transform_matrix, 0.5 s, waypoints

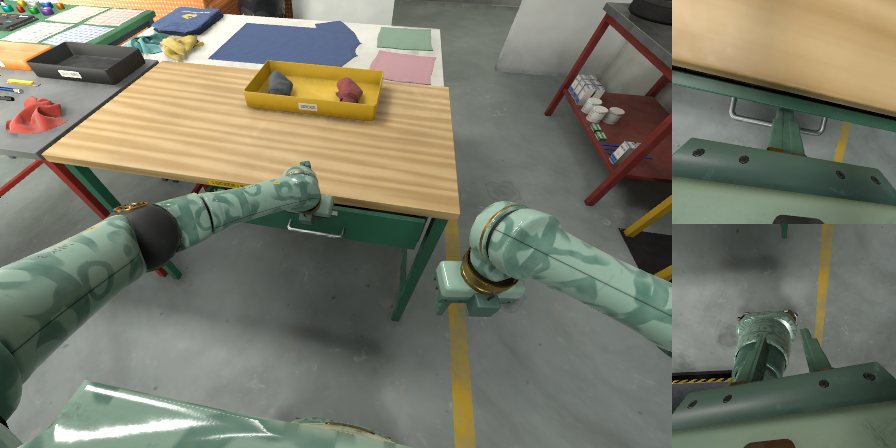R 353 -158 922, 0 0 -100, 15 -99 0, 44. L 616 156 795, 42 -1 -91, -2 -100 0, 0. Base. Head 10 52. Camera 127 13 1405, 61 11 -79, 17 -99 0
right matrix: 0.989 0.147 0.002 0.353 0.147 -0.989 -0.001 -0.158 0.002 0.002 -1.000 0.922; gripper: 0.044
left matrix: 0.907 -0.016 0.420 0.616 -0.012 -1.000 -0.011 0.156 0.421 0.004 -0.907 0.795; gripper: 0.000
base: 0.000 0.000 0.000
head: 0.173 0.907

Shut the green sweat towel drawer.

right matrix: 0.989 0.147 0.002 0.353 0.147 -0.989 -0.001 -0.158 0.001 0.002 -1.000 0.922
left matrix: 0.906 -0.015 0.423 0.629 -0.012 -1.000 -0.010 0.155 0.423 0.004 -0.906 0.796; gripper: 0.001
